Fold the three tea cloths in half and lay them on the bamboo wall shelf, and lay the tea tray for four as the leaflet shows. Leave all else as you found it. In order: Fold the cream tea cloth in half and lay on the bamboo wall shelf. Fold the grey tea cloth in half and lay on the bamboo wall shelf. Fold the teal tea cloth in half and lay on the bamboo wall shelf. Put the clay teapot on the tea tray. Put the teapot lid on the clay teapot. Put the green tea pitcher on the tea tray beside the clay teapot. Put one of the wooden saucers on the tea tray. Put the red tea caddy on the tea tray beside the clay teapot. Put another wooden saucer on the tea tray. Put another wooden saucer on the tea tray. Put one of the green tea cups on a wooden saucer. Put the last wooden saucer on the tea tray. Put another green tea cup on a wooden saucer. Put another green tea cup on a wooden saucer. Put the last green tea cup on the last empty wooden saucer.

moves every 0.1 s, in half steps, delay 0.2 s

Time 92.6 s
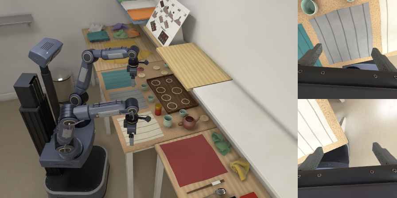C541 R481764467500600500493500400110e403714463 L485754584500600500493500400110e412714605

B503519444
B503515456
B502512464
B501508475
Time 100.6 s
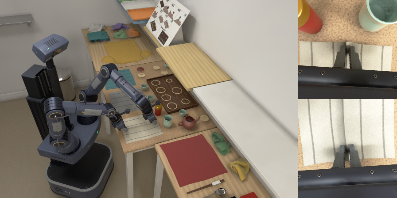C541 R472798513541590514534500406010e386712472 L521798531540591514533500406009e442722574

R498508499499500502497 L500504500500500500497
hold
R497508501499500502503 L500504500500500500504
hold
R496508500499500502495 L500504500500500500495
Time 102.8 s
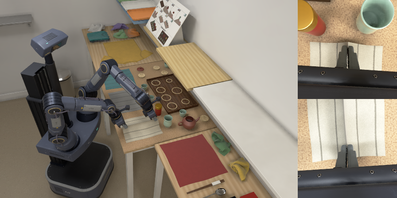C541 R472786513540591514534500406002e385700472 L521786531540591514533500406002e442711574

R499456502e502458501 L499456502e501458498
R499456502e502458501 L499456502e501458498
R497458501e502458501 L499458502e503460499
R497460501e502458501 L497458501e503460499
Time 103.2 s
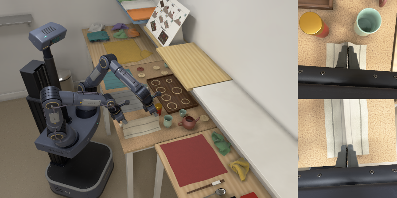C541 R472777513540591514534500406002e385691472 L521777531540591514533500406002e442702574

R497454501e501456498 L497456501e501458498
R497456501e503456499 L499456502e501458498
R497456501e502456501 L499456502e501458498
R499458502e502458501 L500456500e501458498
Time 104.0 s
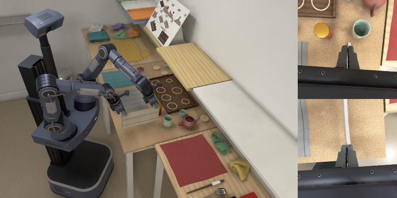C541 R472759513540591514534500406002e385673472 L521758531540591514533500406002e442684574

R497456501e503458499 L499456502e501458498
R497458501e503458499 L497458501e501460498
R498456499e502458501 L500456500e501460498
R499454502e502458501 L500454500e501458498
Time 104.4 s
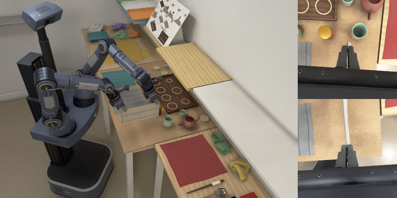C541 R472750513540591514534500406002e385664472 L521750531540591514533500406002e442675574

R499458502e503458499 L499458502e503458499
R497456501e503456499 L497456501e502456501
R497456501e502456501 L497456501e501456498
R497456501e502456501 L499454502e501458498
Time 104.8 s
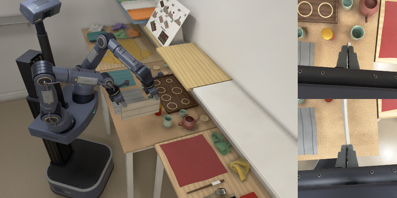C541 R472742513540591514534500406002e385655472 L521741531540591514533500406002e442666574

R497456501e502458501 L499456502e501458498
R497454501e501458498 L499454502e500458500
R497456501e503458499 L497456501e501458498
R497458501e502458501 L499456502e503458499
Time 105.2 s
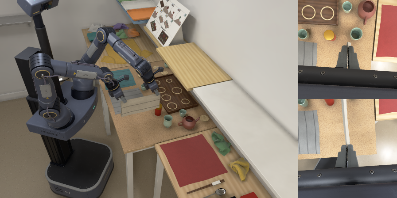C541 R472732513540591514534500406002e385646472 L521732531540591514533500406002e442656574

R497460501e503458502 L499460502e503460499
R499464502e504458500 L499464502e504460498
R499472502e507462500 L497472501e504464498
R497480501e504476500 L499480502e502476497
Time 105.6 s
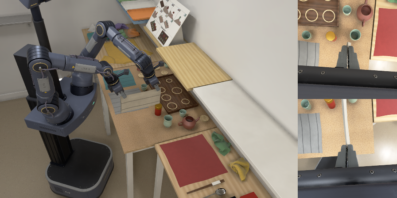C541 R472724513540591514534500406002e385636472 L521723531540591514533500406002e442647574

R497488501e500488500 Le501490498
L498494499
hold
hold
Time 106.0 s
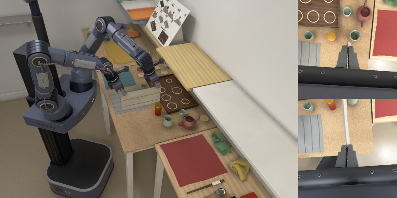C541 R472721513540591514534500406002e386633472 L521720531540591514533500406002e443644574

hold
hold
hold
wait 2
R499482497 L499482497495500497500
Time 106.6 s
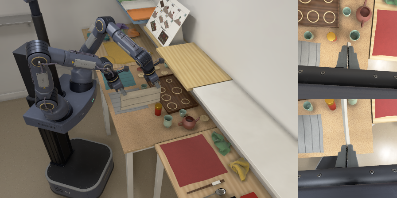C541 R472720513540591514534500406002e386633472 L521720531540591514533500406002e443644574

R501464491498500499500 L502466494489500495500
R502452489497500498500 L503454492485500493500
R504448490496502500500 L505450492484498492500
R503442488496502500500 L508444488482498491500
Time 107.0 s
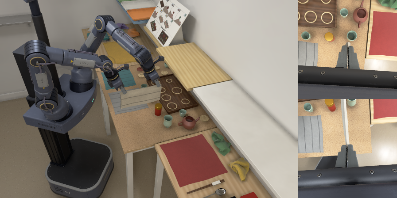C541 R473714511541590513534498406002e383633472 L521714529542590509533493406002e441642576

R505438484496500500500 L509440486480500490500
R506436483494500498500 L509434486479500489500
R506434483494500498500 L509430486476500489500
R508434484494500498500 L510432485476500489500
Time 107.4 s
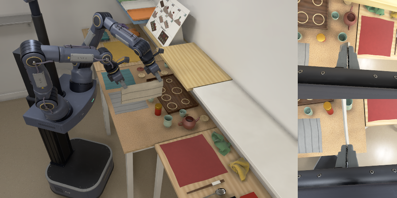C541 R474702508541591510533495406002e380632471 L523702526548587497533478408002e438640581

R511434483494500498500 L510434485479498489500
R511436483494500498500 L511436483479498489500
R510442485495502497500 L512442481480500490500
R511446486 L511446483480500490500
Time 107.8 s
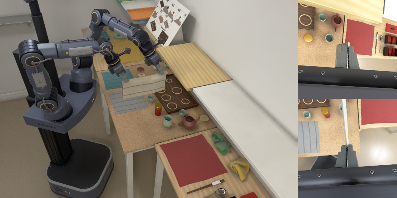C541 R477688505542590506533491406002e380632471 L526688523555582483531461413002e435638585

R511448486496500500500 L511448486480500490500
R513454487496500500500 L512454489482498491500
R517456487497500498500 L516458489484498492500
R525458487497500498500 L524458489484498492500
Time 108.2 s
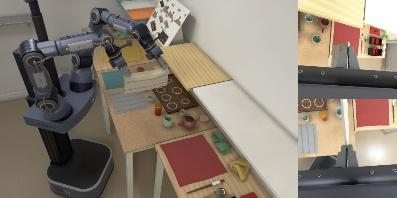C541 R480678502543590504533488406002e381632472 L528678520560575473528448419002e434637587

R528458489496500500500 L528458489484500492500
R531462492496500500500 L531460492485500493500
R530464493497500498500 L532462494485498493500
R530468493497500498500 L531466496485498493500
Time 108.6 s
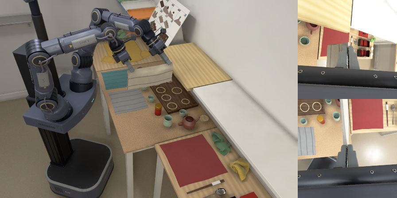C541 R486669499544590502533486407002e388633474 L534670517564569465526438426002e436638587

R528470494497500498500 L527472496487498494500
R524476496 L523476498490500494500
R518484497498500499500 L520480498492500495500
R510490499
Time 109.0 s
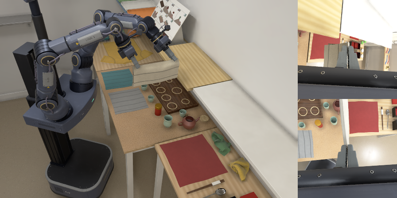C541 R493663498545589500533484407002e394634477 L541663516567562460524430433002e439640586

L502496501
hold
hold
hold
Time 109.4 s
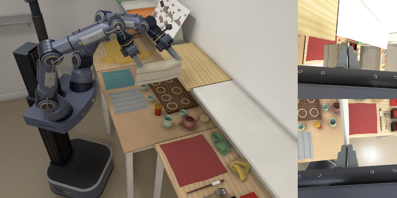C541 R494662498545589500533483407002e396635477 L542662516568561459523429433002e440641586

hold
hold
hold
hold
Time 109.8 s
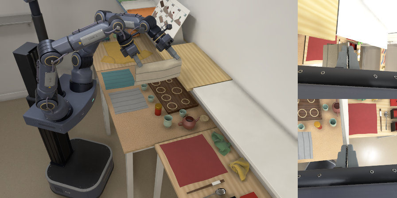C541 R494662498545589500533483407002e396635477 L542663516568561459523429433002e440641586

hold
hold
hold
B502501499
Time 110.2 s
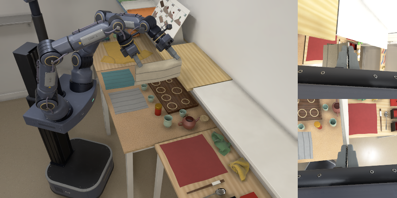C541 R494662498545589500533483407002e396635477 L542663516568561459523429433002e440641586

B509505499
B520511500
B532516500
B541521500
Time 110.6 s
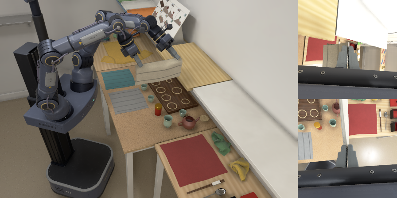C541 R499662499545589500533483407002e401635478 L548662517568561459523429433002e445641587

B549525500
B555529500
B559530500
B559531500
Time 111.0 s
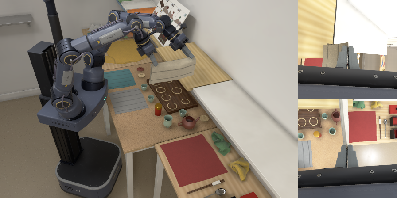C541 R520662503545589500533483407002e422635482 L568663521568561459523429433002e466641591

B555528500
B553527500
B545523500
B537519500
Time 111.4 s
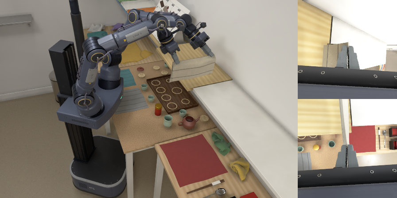C541 R549663509545589500533483407002e448635487 L598663527568561459523429433002e492640596

B527514500
B515508500
hold
hold
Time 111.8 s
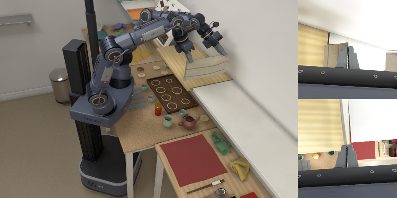C541 R560663511545589500533483407002e461635490 L608663530567561459523429433002e505640599

hold
hold
L504502500
hold
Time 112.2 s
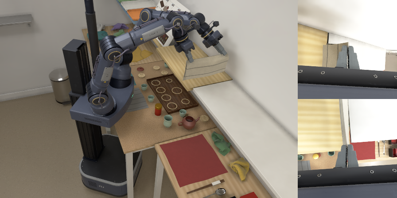C541 R559662511545589500533483407002e461635490 L607662529568561459523429433002e505641599

hold
hold
hold
hold
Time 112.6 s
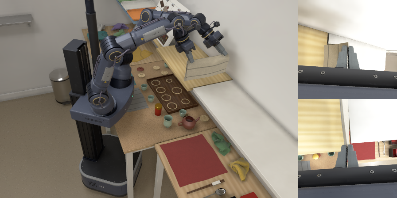C541 R560662511545589500533483407002e461635490 L608662529568561459523429433002e506641599

hold
hold
hold
hold
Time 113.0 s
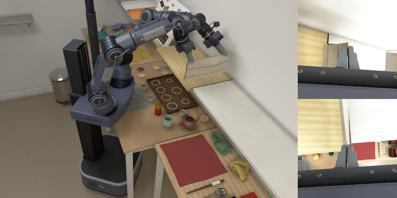C541 R560662511545589500533483407002e461635490 L608662529568561459523429433002e506641599

R507504500 L508502498
R517508499 L518506495
R525512497 L527512496
R525514497 L527514496
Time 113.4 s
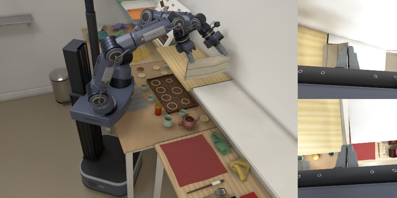C541 R562664510545589500533483407002e463635491 L611663528568561459523429433002e507642597

R520516498498500499500 L522514500
R513518501 L514516500
R506518506498500499500 L506516506501500498500
R499518509 L500518512503500499500
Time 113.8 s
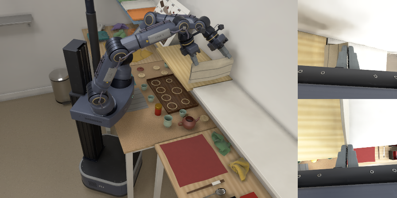C541 R567667510545589499532483407002e467637491 L615667528568561459523429433002e511645596

R496520514497500498500 L495518516504500500500
R494520520 L493520519505500503500
R491520525496500500500 L489522521507500504500
R489522529496500500500 L487524525507500504500
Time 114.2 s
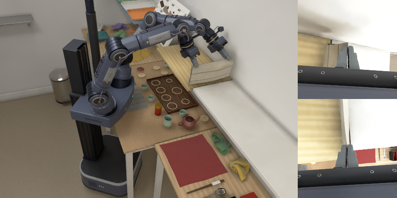C541 R567671513546589498532481407002e466636492 L615671531567563461524431431002e510644597

R486524529497500498500 L486524529508502505500
R485522531495500497500 L487522532508502505500
R486522529 L487522527508502505500
R488524526496500500500 L489522524508500503500
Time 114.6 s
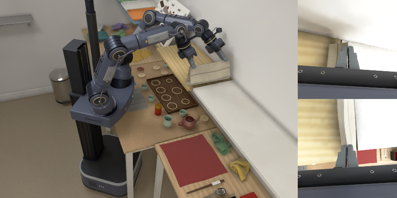C541 R564677519547588495532478408002e464635493 L613676537564567464526436427002e509643601

R490524522496500500500 L490522522508500503500
R489524521494500498500 L492522521507500504500
R489522521 L492522521507502504500
R489522521497500498500 L492522521507502504500
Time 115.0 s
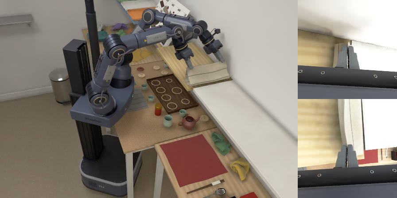C541 R563682524547588492532474409002e464635495 L611681541562571467527441424002e508642603

R490522520497500498500 L492522521507502504500
R490522520496498500500 L490524522508500505500
R492522521496500500500 L490522522507500504500
R490522522497500498500 L492522521507502504500
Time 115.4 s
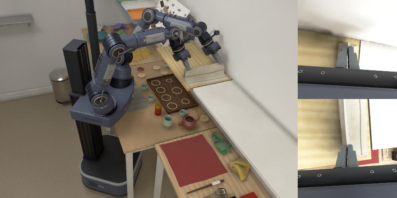C541 R561687528548587490532472410002e463634497 L610687546559575470528446421002e508642604

R490518522497500498500 L492520521507502504500
R490518520 L490518520508502505500
R490516520496500500500 L491514518508502505500
R490516520 L491514518507500504500
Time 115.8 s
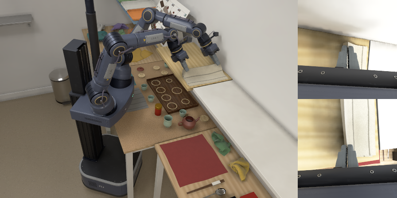C541 R560691533549586488531469410002e464634499 L608691550557578473529451418002e507642606

R491514518497500498500 L491512518507500504500
R489512517497500498500 L491510518507500504500
R490508515 L493508515505500503500
R494506513498500499500 L494506513503500502500
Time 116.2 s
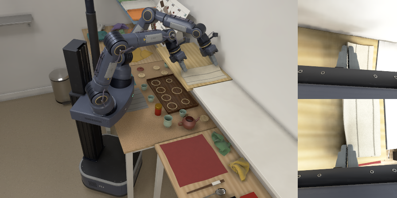C541 R558695537550585486531467411002e464634501 L607694554554581477530456415002e507642606

hold
L496500502
hold
hold
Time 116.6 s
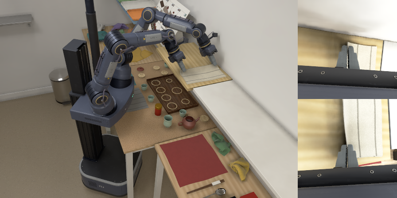C541 R558696538550585485531466411002e465634503 L606695556553582478530458415002e507641607

R496498500500500500515 L497498501500500500514
R497498501500500500505 L497498501500500500505
R497498501500500500509 L497498501501500498508
R496498502 L496498502
R494496501498500499508 L494496501500500500509
R496494502 L495494504
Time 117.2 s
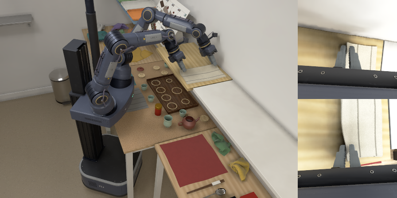C541 R558696539550585485531466411005e465634503 L606695556553582478530458415014e507641607

R495494504500500500507 L495492504500500500506
R493492507502500501500 L494490506502500501500
R492488509503500502506 L492486509504500500506
R490480512504500500500 L491480514506500502500
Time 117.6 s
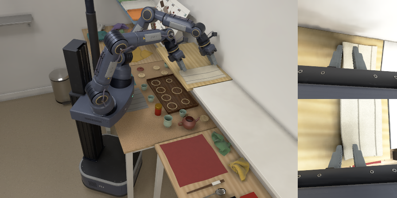C541 R557694540550585485531466411028e464634503 L606694557552582479531458414028e506641608

R486476515506500502506 L489478514508500503506
R487474513508500503500 L487476513510500504500
R487474509508500503500 L486476510510500504503
R486478503510500504500 L485480502512500503500
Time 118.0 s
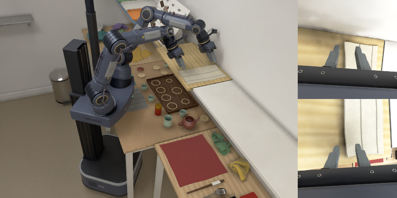C541 R555690543549587489532470410035e463634503 L604690560551584483531463412034e505640608

R481480497511500505504 L482482498514500504500
R475482491514500504500 L474482493517500506500
R469482490516500505503 L467482493519500507504
R463484488516500505500 L463482488522500507500
